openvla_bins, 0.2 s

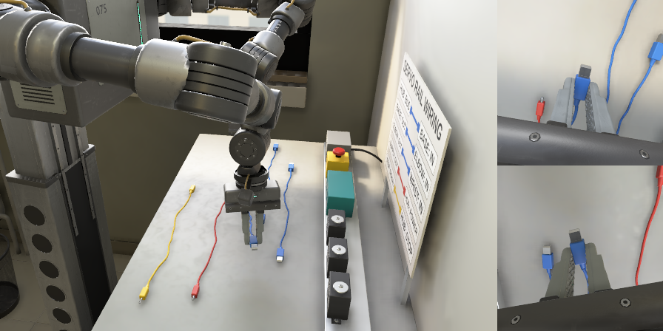R 9 152 953, 3 94 35, -99 6 -8, 15. L 6 -34 1271, 3 79 62, 99 5 -11, 15. Base. Camera 681, 1 -87 -50

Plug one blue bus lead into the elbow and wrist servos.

139 117 105 119 97 101 0 142 128 89 135 173 144 0 128 128 128
